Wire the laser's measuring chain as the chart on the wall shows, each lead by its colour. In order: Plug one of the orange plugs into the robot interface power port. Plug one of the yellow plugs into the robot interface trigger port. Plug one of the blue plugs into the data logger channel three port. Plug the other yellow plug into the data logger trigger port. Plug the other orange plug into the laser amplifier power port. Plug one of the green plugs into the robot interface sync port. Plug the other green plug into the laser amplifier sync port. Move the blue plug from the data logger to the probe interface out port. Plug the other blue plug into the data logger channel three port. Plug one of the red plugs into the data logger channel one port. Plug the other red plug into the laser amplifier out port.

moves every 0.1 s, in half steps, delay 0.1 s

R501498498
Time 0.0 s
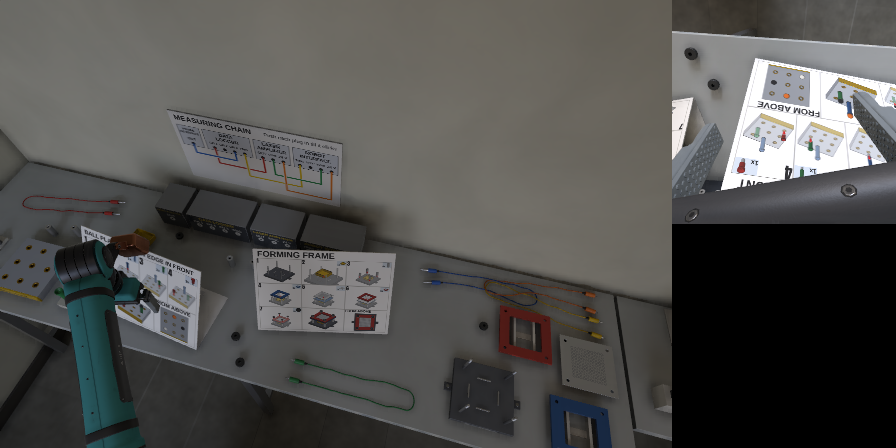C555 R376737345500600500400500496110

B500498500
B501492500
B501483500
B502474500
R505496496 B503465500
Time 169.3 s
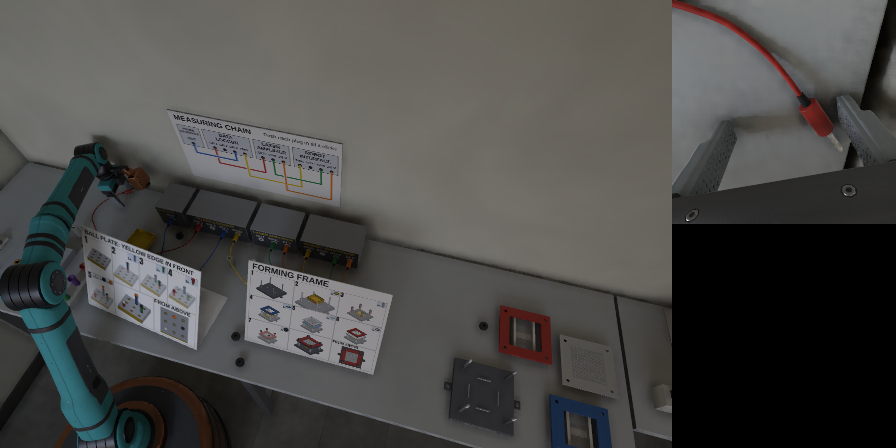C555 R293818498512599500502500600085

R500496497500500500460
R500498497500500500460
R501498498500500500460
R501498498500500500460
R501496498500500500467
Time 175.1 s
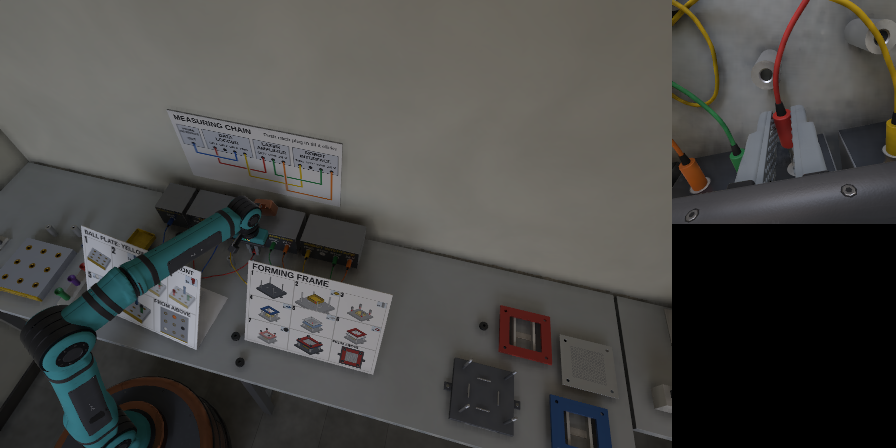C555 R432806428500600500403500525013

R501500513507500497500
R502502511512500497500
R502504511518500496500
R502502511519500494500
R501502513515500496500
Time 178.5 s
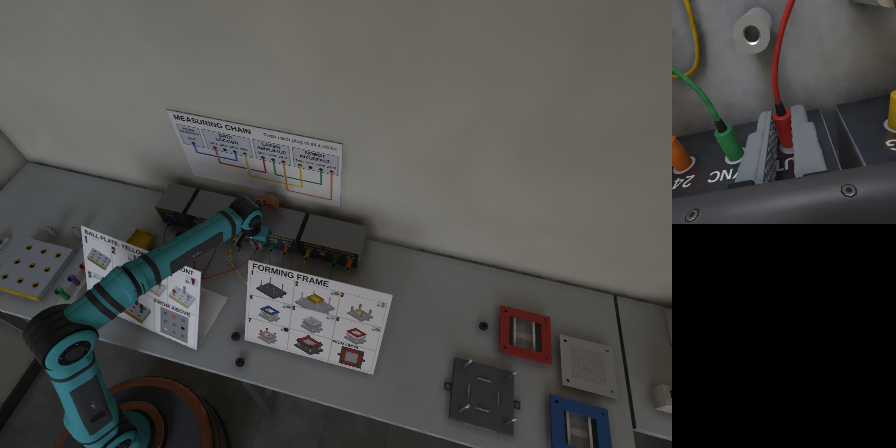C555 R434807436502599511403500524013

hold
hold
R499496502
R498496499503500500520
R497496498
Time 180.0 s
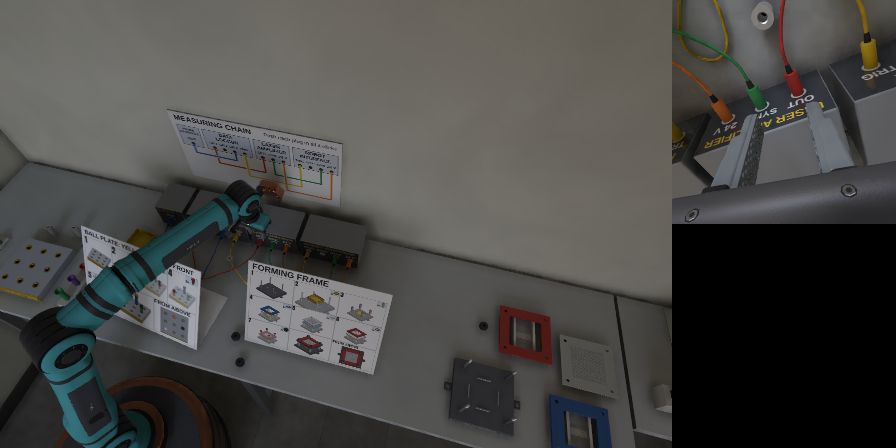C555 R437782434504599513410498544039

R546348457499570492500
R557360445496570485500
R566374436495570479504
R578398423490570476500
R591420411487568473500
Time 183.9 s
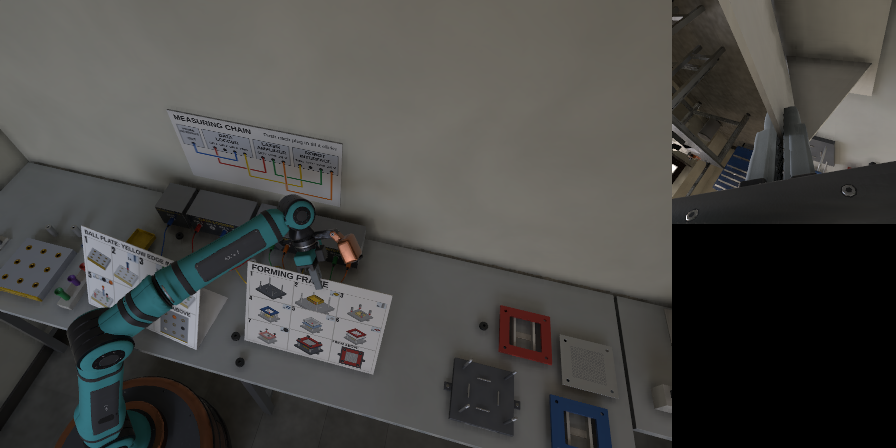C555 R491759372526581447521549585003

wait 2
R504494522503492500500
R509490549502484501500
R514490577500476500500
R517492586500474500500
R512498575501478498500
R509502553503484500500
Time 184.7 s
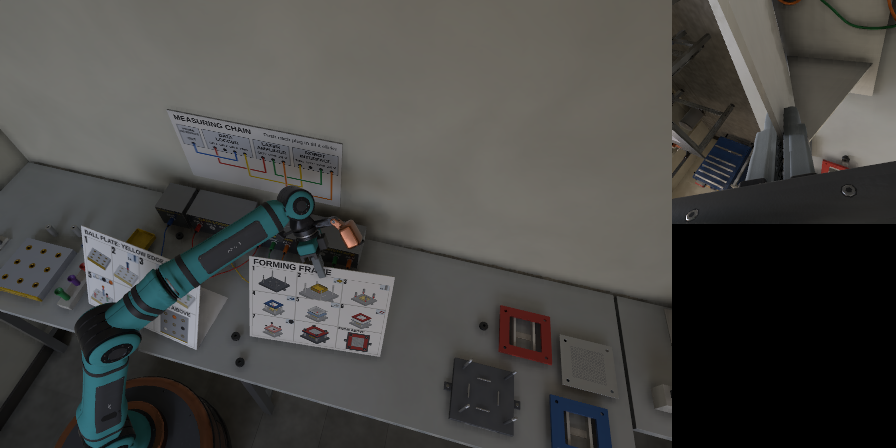C555 R494758383532581450511549587002

R503502530
hold
hold
hold
hold
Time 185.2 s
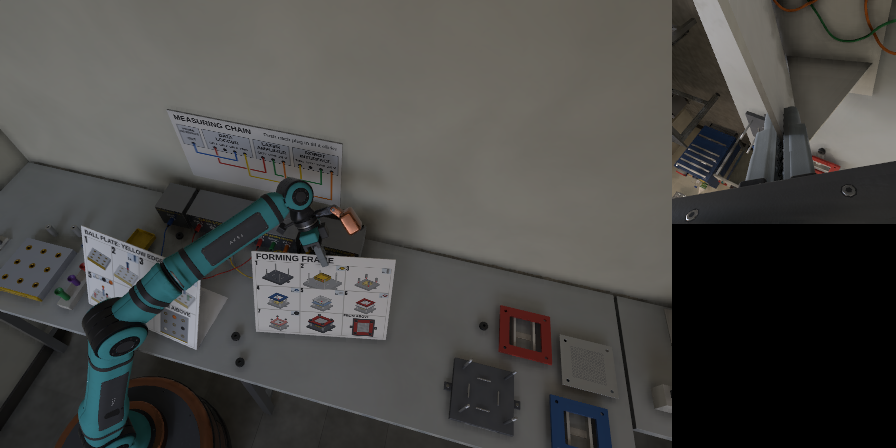C555 R495759391536580453505549587002

hold
hold
R498498496502500501540
R498498496502500501540
R498498496503500500535
R498498499
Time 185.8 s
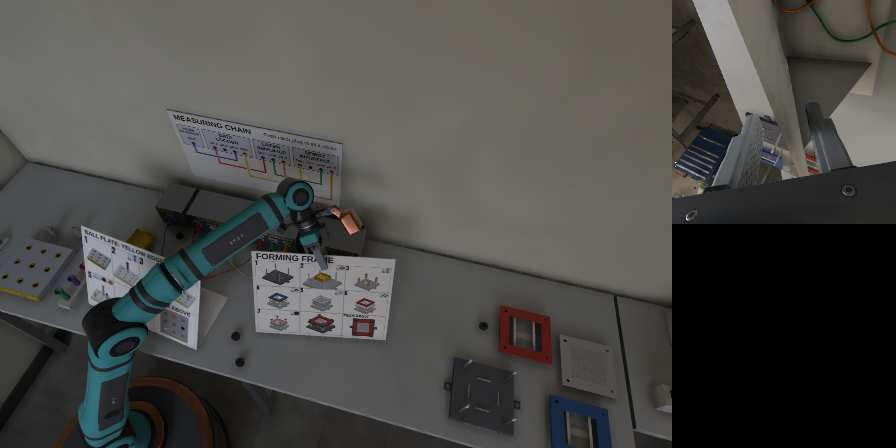C555 R495759391536581453505549587047

hold
hold
R498482506
R498454520499500502500
R476428537502502501500
R437416550507508500500
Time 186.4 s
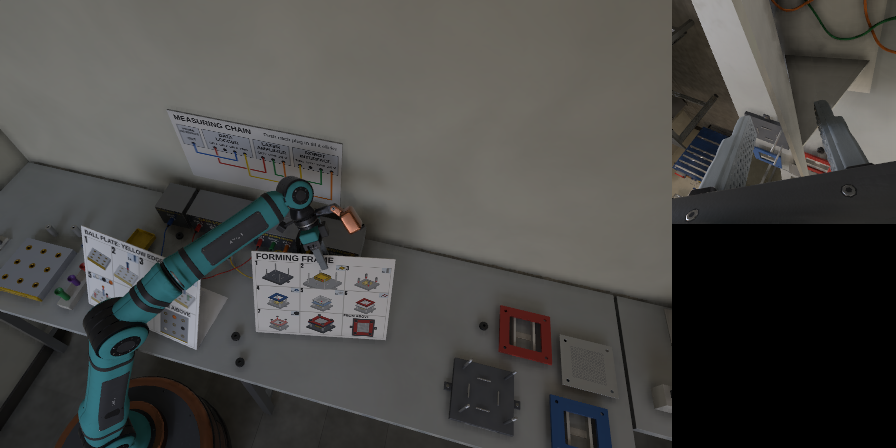C555 R495757392536581454505548588050

R389422548516512502500
R352440541523516502500
R336460533528518503500
R329472529531518505500
R326476533536516508500
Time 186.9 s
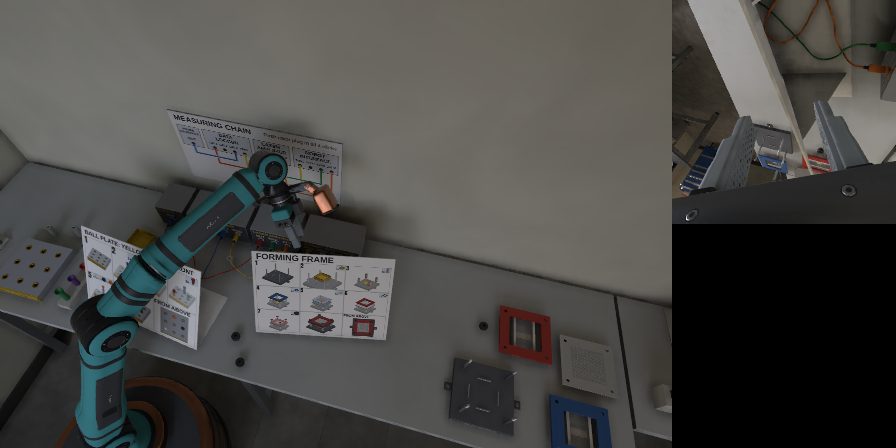C555 R473743402531586461512537592050

R325476532541514512500
R325476534545512513500
R322476535548510515500
R326476537549506518500
R331474536550502519500
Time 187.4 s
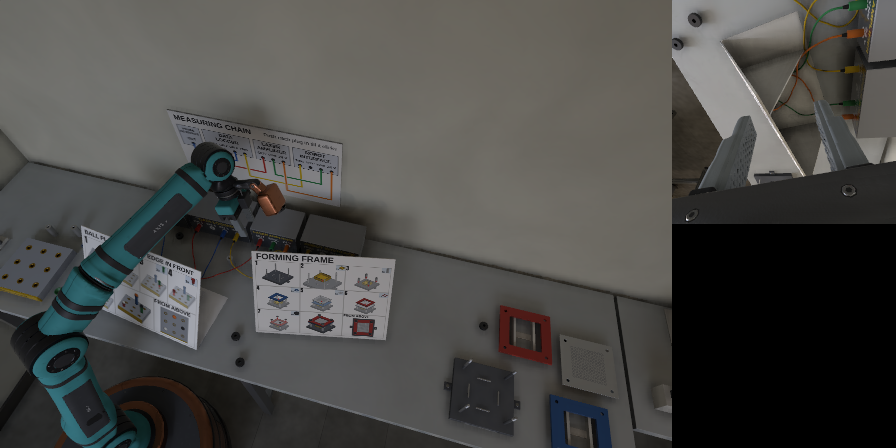C555 R436738409522596485520511597050

R352476531546498518500
R382480524539496518500
R422486516528496513500
R460494508
hold
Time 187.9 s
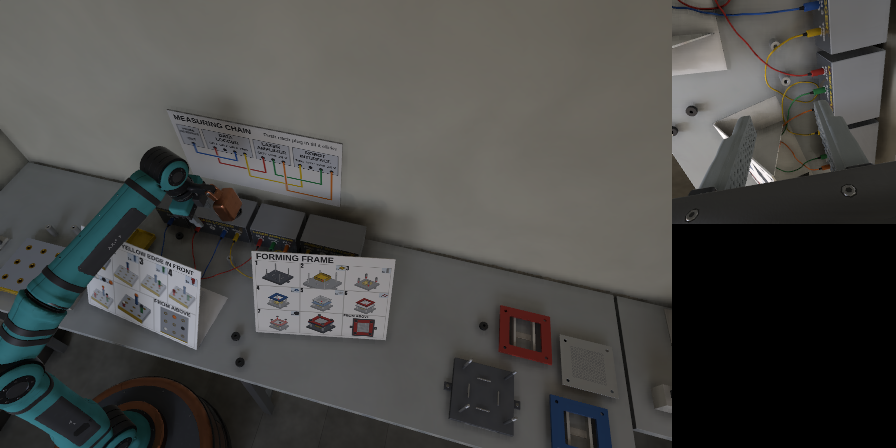C555 R406734416510598515520484597050

hold
hold
hold
hold
hold
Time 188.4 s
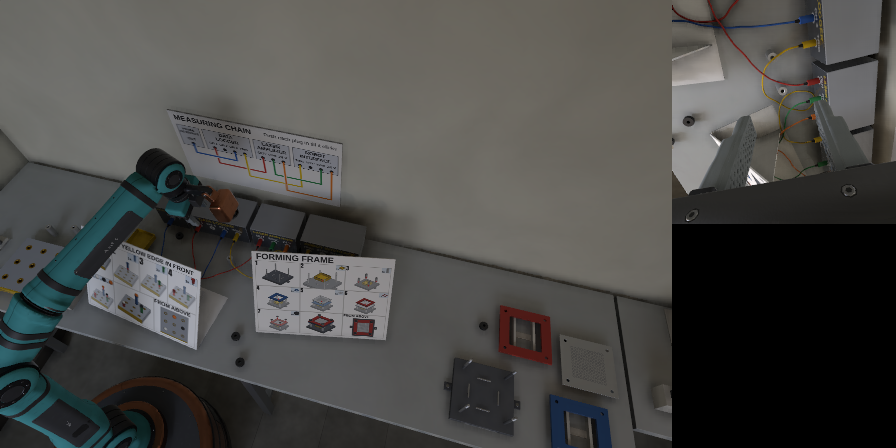C555 R405734416509598517520481596050

hold
hold
hold
hold
hold
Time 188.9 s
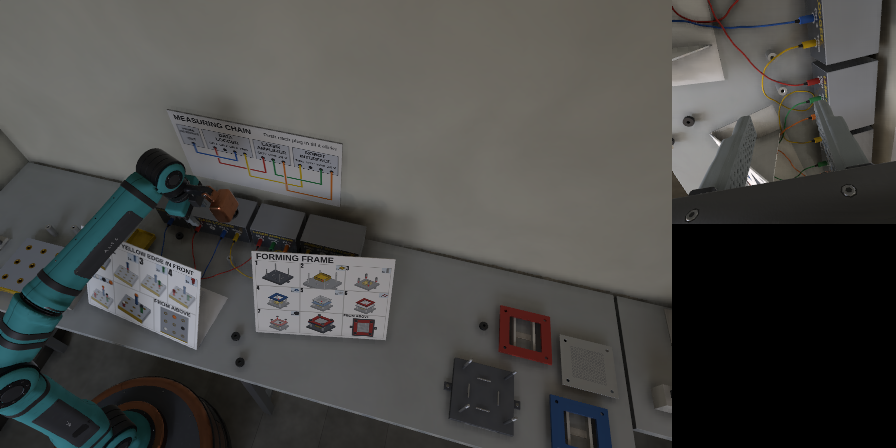C555 R405734416509598517520481596050

done
